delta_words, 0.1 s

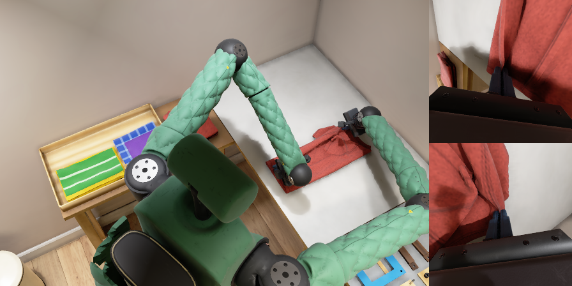R 506 1594 1192, -23 87 44, -40 -50 77, 3. L 197 1596 989, -31 73 61, 34 68 -65, 3. Base. Camera 1620, -3 82 57, 100 4 0

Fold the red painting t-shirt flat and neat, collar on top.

R right 1 up 1 open 14 L right 0 tipaway 0 close 2 B500500500
